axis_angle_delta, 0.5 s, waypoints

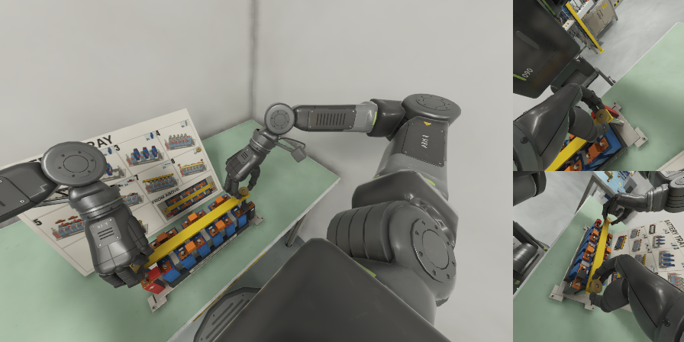R 314 -238 122, 0 0 -100, 16 99 0, 24, tips 14 28 124, 25 67 126, 6 67 125, -9 41 58, -21 40 52. L 314 56 124, -1 0 -100, 98 -20 -1, 25, tips 16 -26 125, 24 -66 125, 6 -65 125, -10 -40 59, -22 -39 54. Base. Head -42 45. Camera 84 -57 530, 48 -47 -74, -67 -74 4

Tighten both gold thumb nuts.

right position: 0.1 0.2 0.1; rotation: 0.00 -0.01 1.00 50.6; gripper: 4.3; thumb: 0.1 -1.1 0.0; index: -0.1 1.1 -0.1; middle: 0.0 1.0 0.0; ring: 0.0 -0.1 0.4; little: 0.0 -0.2 0.3
left position: 0.2 0.2 -0.1; rotation: 0.01 0.00 1.00 48.0; gripper: 4.3; thumb: -0.1 0.9 0.0; index: 0.0 -1.1 0.0; middle: 0.0 -1.2 0.0; ring: 0.0 0.0 0.2; little: 0.1 0.1 0.2
base: 0.0 0.0 0.0
head: 0.2 0.0
